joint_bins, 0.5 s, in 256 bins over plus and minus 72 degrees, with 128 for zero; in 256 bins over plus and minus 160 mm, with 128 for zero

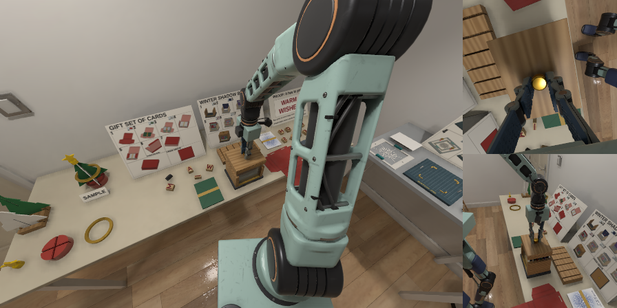R joints 5 24 12 113 -7 44 79, 470 43 188, 0 1 -100, -92 -38 0, 24. Torso joints 405. Base. Camera -3 131 737, 65 -3 -76, -5 -100 0

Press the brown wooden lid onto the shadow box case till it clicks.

131 130 131 129 125 125 130 0 128 128 128 128
